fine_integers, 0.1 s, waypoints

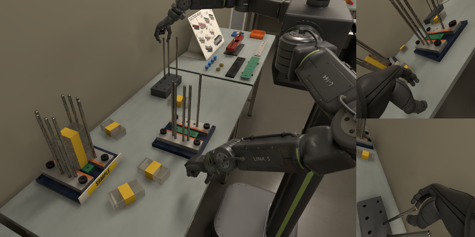R 675 -185 263, 0 0 -100, 88 48 0, 24, tips 12 21 104, 20 57 105, 5 58 105, -8 33 55, -17 32 50. L 248 399 73, 0 0 -100, -96 27 0, 43, tips 13 -11 104, 20 -67 105, 5 -67 105, -8 -34 55, -18 -33 50. Base. Camera 103 882 691, 33 -72 -61, -91 -42 1
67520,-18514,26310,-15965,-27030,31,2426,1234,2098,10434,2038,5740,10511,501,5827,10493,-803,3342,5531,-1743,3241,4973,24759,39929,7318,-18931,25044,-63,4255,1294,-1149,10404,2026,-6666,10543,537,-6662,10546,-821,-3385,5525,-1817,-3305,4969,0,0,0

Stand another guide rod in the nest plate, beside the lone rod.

67566,-18444,26421,-15891,-27024,47,1583,1228,2519,10433,2037,5409,10508,502,5497,10492,-805,3341,5540,-1741,3241,4981,24769,39960,7313,-18930,25044,-60,4241,1278,-1149,10399,2022,-6661,10546,539,-6657,10550,-830,-3399,5437,-1811,-3303,4946,7,-1,-3
